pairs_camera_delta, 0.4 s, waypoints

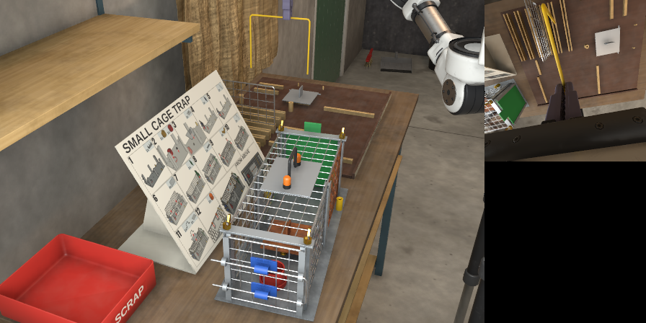R 124 -401 1434, 3 86 51, 37 -48 80, 3. Base. Camera 732, -2 -86 -51

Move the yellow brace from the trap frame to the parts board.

position x=-28 y=+48 z=+146 rotation rx=+0.7 ry=+1.1 rz=+1.2 grip=-3
